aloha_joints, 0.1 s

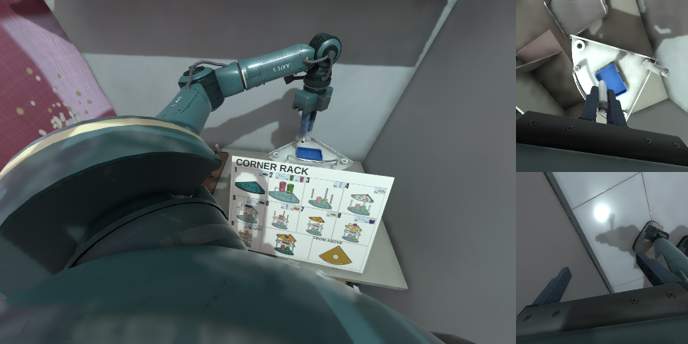R joints -14 24 -41 31 -129 8 -36, 32 -377 443, 1 -3 -100, -53 85 -3, 110. L joints 86 56 -74 85 -93 103 -62, 505 352 1081, -1 0 -100, 100 -1 -1, 15. Torso joints 457. Base. Head 52 46. Camera 79 63 1386, 43 55 -72, 78 -62 0
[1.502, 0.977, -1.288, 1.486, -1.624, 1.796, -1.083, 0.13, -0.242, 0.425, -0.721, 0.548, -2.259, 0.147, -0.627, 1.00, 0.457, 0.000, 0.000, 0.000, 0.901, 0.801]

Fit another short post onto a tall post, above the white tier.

[1.517, 0.842, -1.298, 1.375, -1.649, 1.791, -1.061, 0.00, -0.242, 0.425, -0.722, 0.547, -2.257, 0.147, -0.627, 1.00, 0.457, 0.000, 0.000, 0.000, 0.901, 0.801]
